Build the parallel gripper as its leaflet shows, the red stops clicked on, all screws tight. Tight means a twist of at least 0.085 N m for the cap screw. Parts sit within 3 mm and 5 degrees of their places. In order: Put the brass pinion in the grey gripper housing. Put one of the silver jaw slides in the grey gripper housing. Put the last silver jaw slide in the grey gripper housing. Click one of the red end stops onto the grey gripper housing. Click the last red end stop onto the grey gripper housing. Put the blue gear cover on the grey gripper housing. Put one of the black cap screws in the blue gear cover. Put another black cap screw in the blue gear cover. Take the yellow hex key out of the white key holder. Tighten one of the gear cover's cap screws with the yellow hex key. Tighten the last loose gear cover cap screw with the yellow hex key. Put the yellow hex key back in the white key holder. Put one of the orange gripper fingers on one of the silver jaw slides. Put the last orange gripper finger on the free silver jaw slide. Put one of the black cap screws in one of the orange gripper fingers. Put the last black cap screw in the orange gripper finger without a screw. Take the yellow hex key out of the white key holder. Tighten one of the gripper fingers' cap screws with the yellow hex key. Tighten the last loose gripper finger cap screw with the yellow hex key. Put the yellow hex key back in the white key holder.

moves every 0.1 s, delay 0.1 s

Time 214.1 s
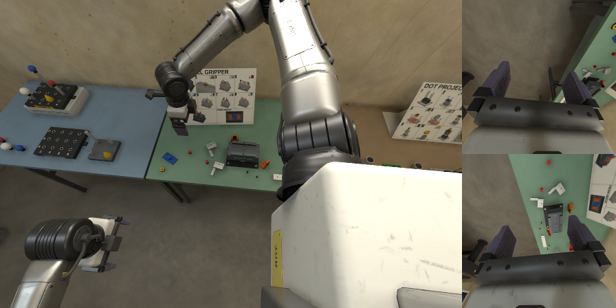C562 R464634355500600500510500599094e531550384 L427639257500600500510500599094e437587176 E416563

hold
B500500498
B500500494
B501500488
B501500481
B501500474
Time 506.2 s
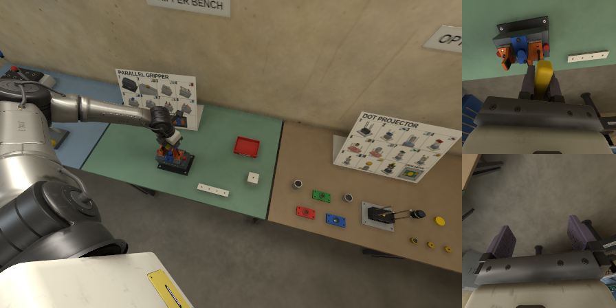C564 R620636193500600500571500430094e601552122 L440682350500600500588500453017e379587324 E545564

L499500500500439500500
L499500500500439500500
L499500500500440500500
L499500500500440500500
L499500499500439500500
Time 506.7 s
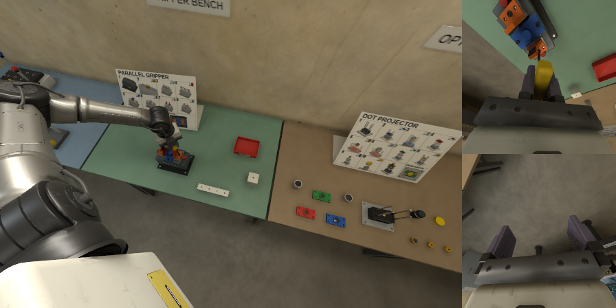C564 R620636193500600500571500430094e601552122 L439682350500600500582500557017e378588324 E545564

L499500499500439500500
L500500499500439500500e497505496
L500499500500439500500
L500500499500439500500
L501500499500439500500
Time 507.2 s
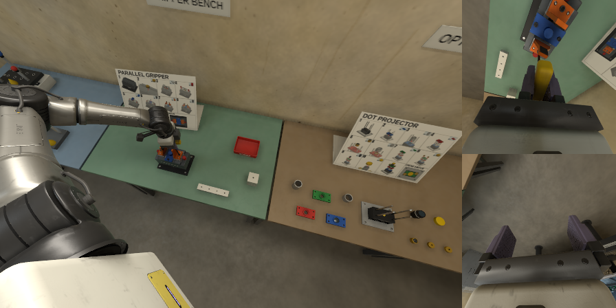C564 R620636193500600500571500430094e601552122 L439682350500600500495500600017e377589322 E545564

L501500499500439500500
L501500499500439500500
L501500500500439500500
L501500500500439501500
L501500500500439501500
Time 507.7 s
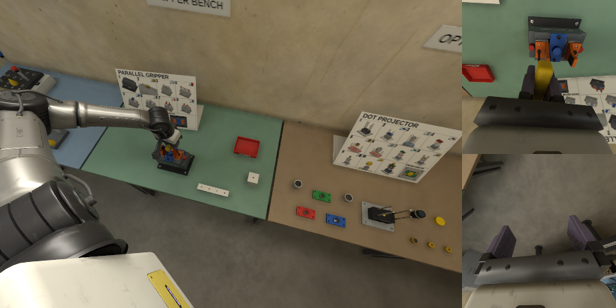C564 R620635193500600500571500430094e601552122 L439682349500600500404501528017e376592320 E545564

L501500500500439500500
L500500501500439500500e497514490
L500500501500439500500
L500501501500439500500
L500501501500439500500
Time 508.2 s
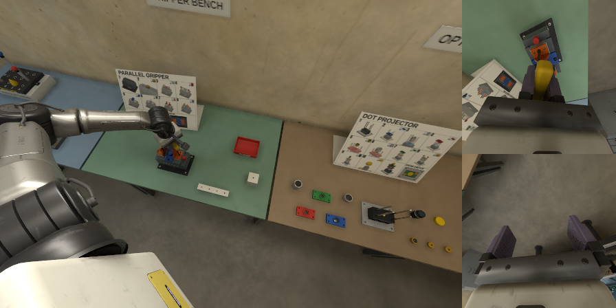C564 R620636193500600500571500430094e601552122 L440682349500600500433500425017e375598316 E545564

L500501500500443500500
L500503500500464500500
L500505500500491500500
L500504500500523501500
L500502500500548501500
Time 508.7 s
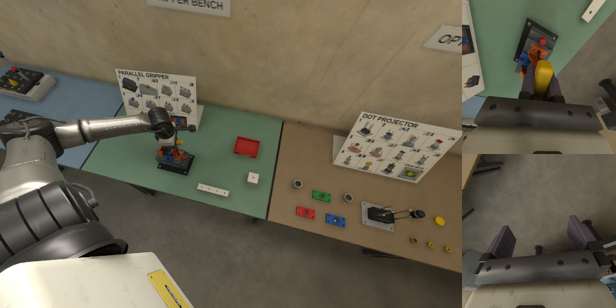C564 R620636193500600500571500430094e601552122 L440683350501600500502500400017e375606311 E545564

L500502499500559500500
L500502499501561500500
L500502499501562500500
L499502499500562500500
L499502499500562500500
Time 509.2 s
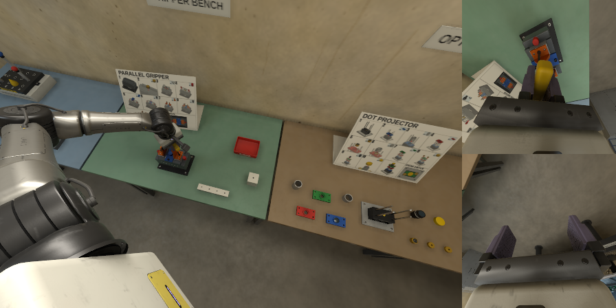C564 R620636193500600500571500430094e601552123 L440683349500600500417500444017e376598317 E545564

L499502499501562500500
L499502500500562500500
L499502500500562500500
L499501500500562500500
L500501500500563500500
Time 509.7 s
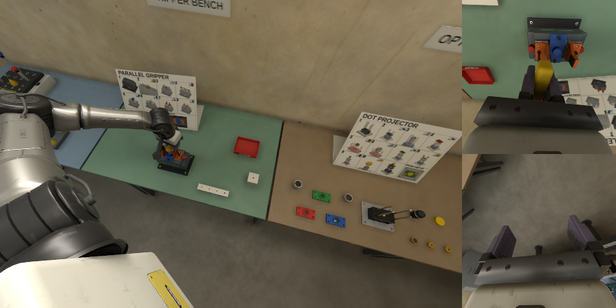C564 R620636193500600500571500430094e601552123 L439683349500600499408500540017e377593321 E545564

L500501501500562500500
L500502501500562499500
L500502501500561499500
L500502501500562499500
L501502501501562500500
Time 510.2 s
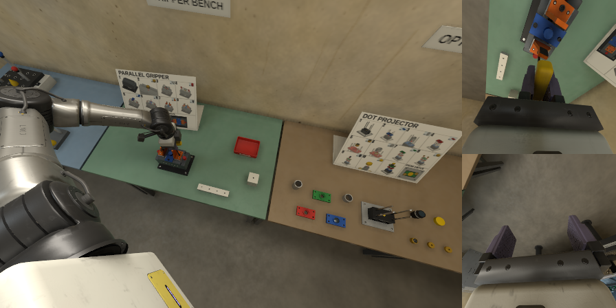C564 R620636193500600500571500430094e601552122 L439683350499600499508501600017e378590323 E545564

L501502500501561500500
L501502500500561500500
L501502500500562499500
L501502500500562499500
L501502500500562500500
